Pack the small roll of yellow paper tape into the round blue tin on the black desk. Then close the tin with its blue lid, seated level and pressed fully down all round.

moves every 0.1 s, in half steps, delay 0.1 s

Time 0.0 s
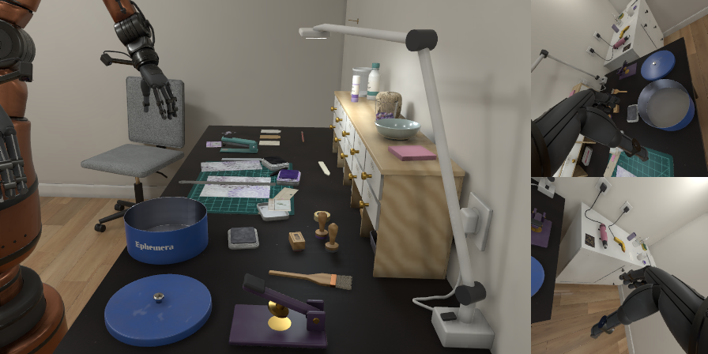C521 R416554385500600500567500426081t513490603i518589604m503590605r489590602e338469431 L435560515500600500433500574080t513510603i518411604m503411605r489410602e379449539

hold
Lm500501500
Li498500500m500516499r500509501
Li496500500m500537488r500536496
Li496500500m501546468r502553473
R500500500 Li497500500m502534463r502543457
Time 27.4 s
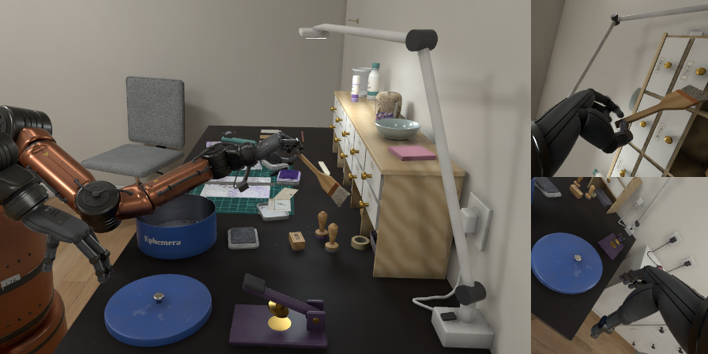C521 R428598399500600500600500492081t513490603i518589604m503590605r489590602e331528411 L526587512592535517461587530003t514473591i516452593m505463553r491464547e409607478

L515502516510512499500e522480524
L509500509508506499500e515484516
L506500505504504500500
L502500502
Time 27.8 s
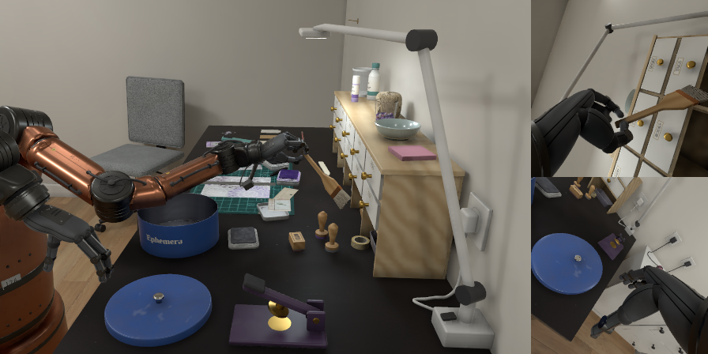C521 R428598399500600500600500492081t513490603i518589604m503590605r489590602e331528411 L529588516593534511465584541003t514473591i516452593m505463553r491464547e414603484

hold
hold
hold
hold
Le505474486
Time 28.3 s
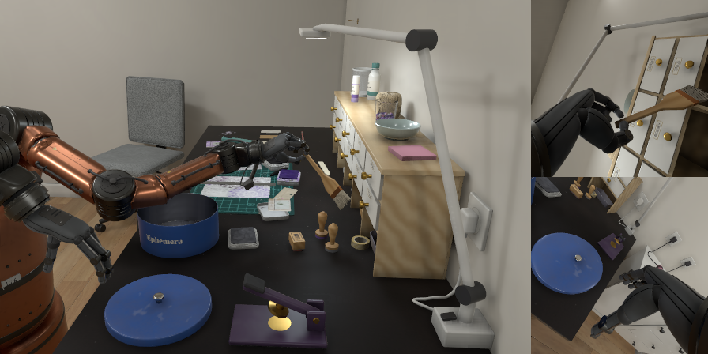C521 R428598399500600500600500492081t513490603i518589604m503590605r489590602e331529411 L530589516593534511465584542003t514473591i516452593m505463553r491464547e414603485

Le510446477
L500498500e512430477
L500500502e512426483
Le513424491
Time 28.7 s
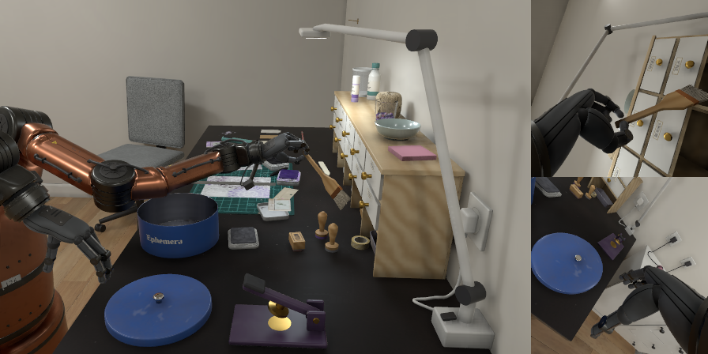C521 R428598399500600500600500492081t513490603i518589604m503590605r489590602e331529411 L530588516594534511465584542003t514473591i516452593m505463553r491464547e416594481

L500500500500498502500e511422495
Le508424501
L498500502e511426511
Re500498500 Le510426521
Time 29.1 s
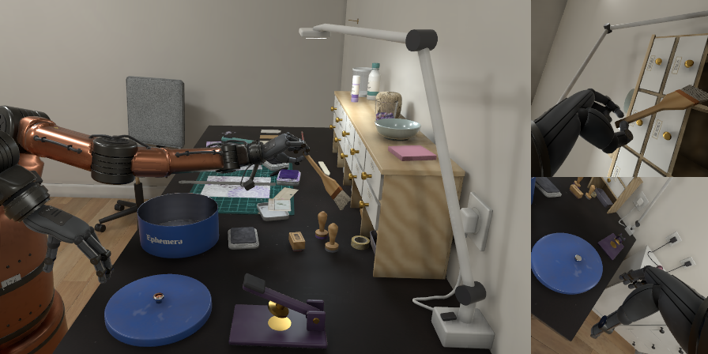C521 R428598399500600500600500492081t513490603i518589604m503590605r489590602e331528411 L530589516593534512464584541003t514473591i516452593m505463553r491464547e419577480

Le511432527
L500500500e509434533
Le508434541
Le508440545
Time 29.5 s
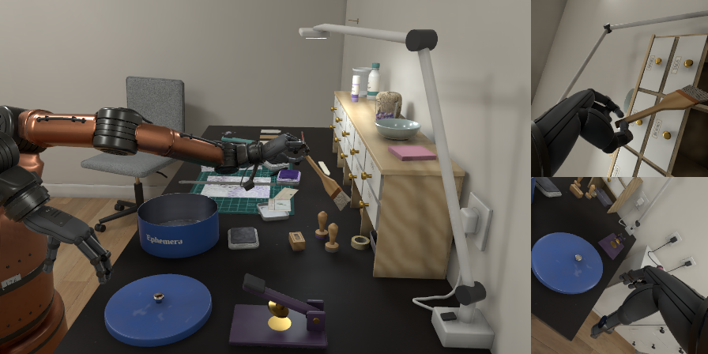C521 R428598399500600500600500492081t513490603i518589604m503590605r489590602e331529411 L530589516593534512464584541003t514473591i516452593m505463553r491464547e421562485

Le507446551
Le505452553
L500500500500502502500e504458557
Le502462559
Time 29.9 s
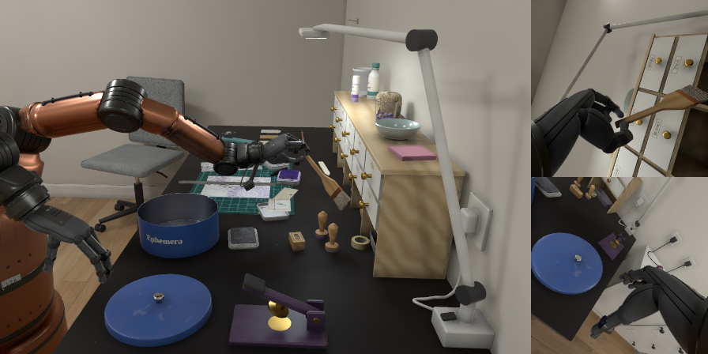C521 R428598399500600500600500492081t513490603i518589604m503590605r489590602e331529411 L530589516593534512465584541003t514473591i516452593m505463553r491464547e422551496

Le502470559
Le500480544
L498498500
hold
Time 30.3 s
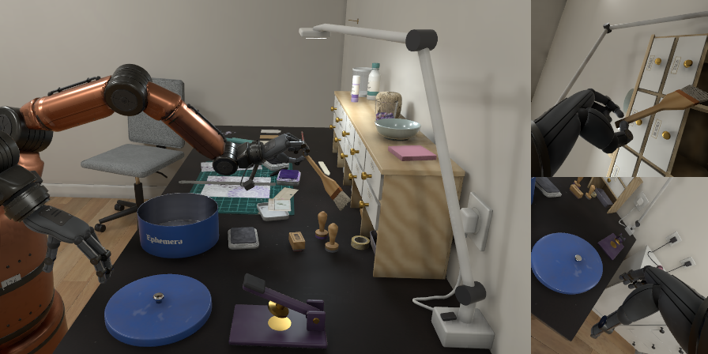C521 R428598399500600500600500492081t513490603i518589604m503590605r489590602e331529411 L530589516593534511464584541003t514473591i516452593m505463553r491464547e422544507

hold
hold
L506504499504502500500
L515510493508502501500
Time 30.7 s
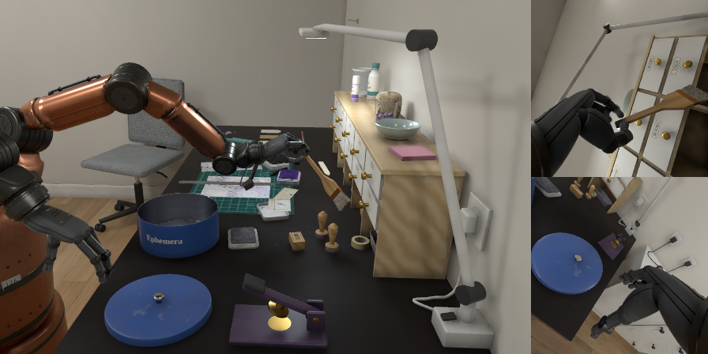C521 R428598399500600500600500492081t513490603i518589604m503590605r489590602e331529411 L530589516593535511464584541003t514473591i516452593m505463553r491464547e422544507

L525518490510504503500
L533522487512504503500
L538528482512504503500
L539530474512504503500
